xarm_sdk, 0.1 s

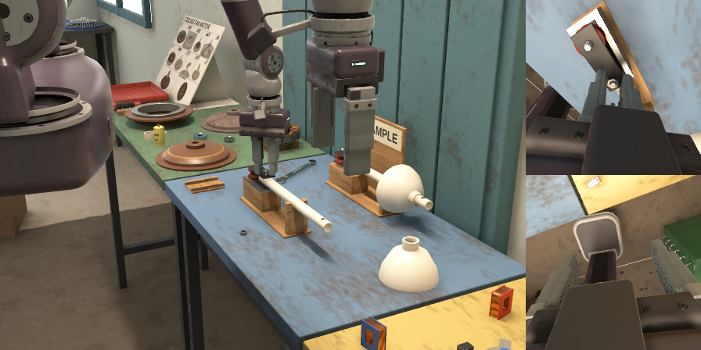R 397 -191 1134, 0 0 -100, 0 -100 0, 94. L 464 365 914, 0 0 -100, 85 -53 0, 21. Camera 125 -855 1368, 25 90 -35, 96 -27 -2
right.set_servo_cartesian([396.6, -191.3, 1133.6, 179.9, 0.1, 0.0])
right.set_gripper_position(850)
left.set_servo_cartesian([463.5, 365.4, 914.4, 179.9, -0.3, 58.2])
left.set_gripper_position(186)

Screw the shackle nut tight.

right.set_servo_cartesian([396.5, -191.3, 1133.6, 179.9, 0.1, 0.0])
left.set_servo_cartesian([463.5, 366.0, 914.3, 179.5, -0.5, 58.3])
left.set_gripper_position(159)
